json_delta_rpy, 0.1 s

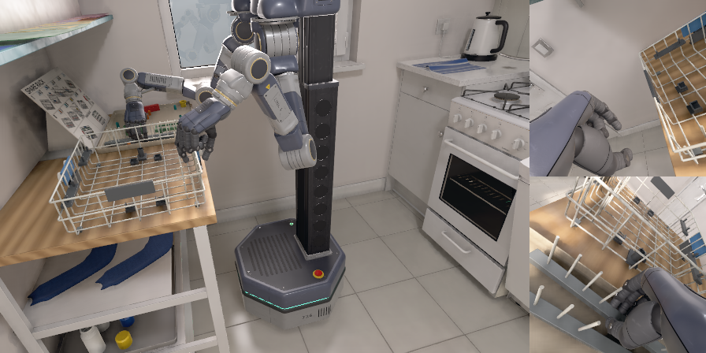R 529 -175 847, 0 0 -100, 0 100 0, 13, tips 16 35 123, 20 62 125, 4 62 124, -12 61 121, -28 61 109. L 344 420 1007, 17 0 -98, -95 -26 -17, 17, tips 15 -24 124, 15 -69 125, 6 -43 75, -10 -41 66, -21 -40 59. Base. Camera 339 1112 1328, -19 -85 -50, -97 25 -6

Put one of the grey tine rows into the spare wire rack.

{"right": {"position": {"x": -0.1, "y": 0.6, "z": 7.2}, "grip": 0.00}}
